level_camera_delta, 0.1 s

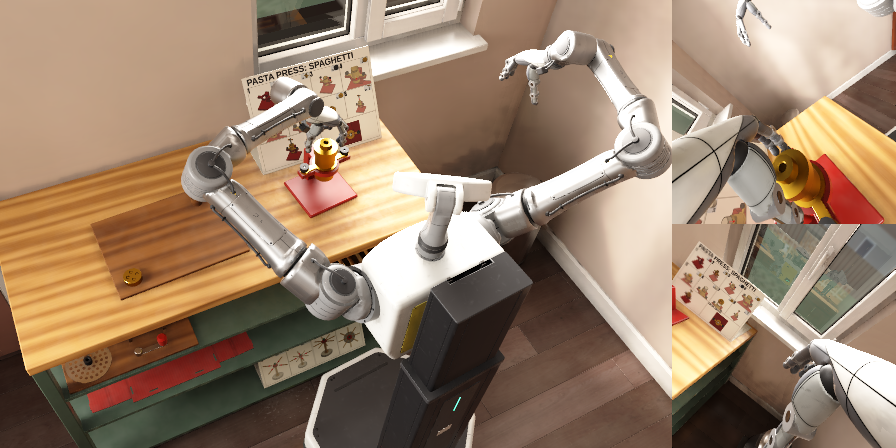R 586 1206 1467, 0 100 0, -51 0 86, 104, tips 9 -10 133, 25 112 135, 7 113 135, -11 113 131. L 53 1347 1352, -1 100 -2, -89 -2 -45, 80, tips 11 -3 134, 25 -99 136, 7 -99 136, -11 -43 71. Base. Camera 1554, 5 78 62, 100 -6 0

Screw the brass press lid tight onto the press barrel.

R500500500500500500500 L501499500502452499501t500500500i500499500m500500500r500500500 B500500500
